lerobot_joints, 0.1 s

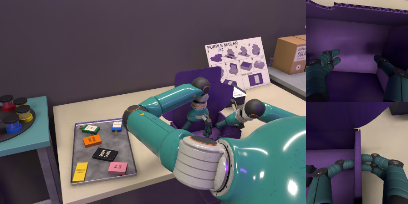R joints 66 44 -40 123 25 -92 151, 553 -101 35, 66 11 -74, 13 -99 -3, 10, tips 0 -13 128, 12 14 130, -12 14 130. L joints 98 42 -61 96 -101 98 170, 507 52 38, 0 0 -100, -12 99 0, 82, tips 0 50 145, 12 -49 146, -12 -49 147. Torso joints 381. Base. Camera -347 452 713, 85 -21 -48, -25 -97 -1
{"right_j1.pos": 65.7, "right_j2.pos": 43.7, "right_j3.pos": -40.0, "right_j4.pos": 123.2, "right_j5.pos": 24.9, "right_j6.pos": -92.0, "right_j7.pos": 150.6, "right_grip.pos": 8, "right_thumb_x.pos": 0.0, "right_thumb_y.pos": -13.1, "right_thumb_z.pos": 127.8, "right_index_x.pos": 11.5, "right_index_y.pos": 14.4, "right_index_z.pos": 129.9, "right_middle_x.pos": -11.5, "right_middle_y.pos": 14.0, "right_middle_z.pos": 129.7, "left_j1.pos": 97.6, "left_j2.pos": 41.8, "left_j3.pos": -60.7, "left_j4.pos": 96.1, "left_j5.pos": -100.7, "left_j6.pos": 97.7, "left_j7.pos": 169.9, "left_grip.pos": 65, "left_thumb_x.pos": 0.0, "left_thumb_y.pos": 50.5, "left_thumb_z.pos": 145.4, "left_index_x.pos": 11.5, "left_index_y.pos": -48.8, "left_index_z.pos": 146.3, "left_middle_x.pos": -11.5, "left_middle_y.pos": -48.7, "left_middle_z.pos": 146.5, "t1.pos": 380.7, "forward.pos": 0.0, "left.pos": 0.0, "turn_left.pos": 0.0}

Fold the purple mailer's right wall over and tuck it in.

{"right_j1.pos": 65.6, "right_j2.pos": 43.8, "right_j3.pos": -40.2, "right_j4.pos": 123.1, "right_j5.pos": 24.9, "right_j6.pos": -91.8, "right_j7.pos": 150.3, "right_grip.pos": 0, "right_thumb_x.pos": 0.0, "right_thumb_y.pos": 0.9, "right_thumb_z.pos": 119.6, "right_index_x.pos": 11.5, "right_index_y.pos": 2.4, "right_index_z.pos": 123.5, "right_middle_x.pos": -11.5, "right_middle_y.pos": 1.3, "right_middle_z.pos": 123.4, "left_j1.pos": 97.7, "left_j2.pos": 41.8, "left_j3.pos": -60.7, "left_j4.pos": 96.0, "left_j5.pos": -100.7, "left_j6.pos": 97.7, "left_j7.pos": 169.9, "left_grip.pos": 65, "left_thumb_x.pos": 0.0, "left_thumb_y.pos": 50.1, "left_thumb_z.pos": 145.4, "left_index_x.pos": 11.5, "left_index_y.pos": -48.3, "left_index_z.pos": 146.3, "left_middle_x.pos": -11.5, "left_middle_y.pos": -49.3, "left_middle_z.pos": 146.6, "t1.pos": 380.6, "forward.pos": 0.0, "left.pos": 0.0, "turn_left.pos": 0.0}
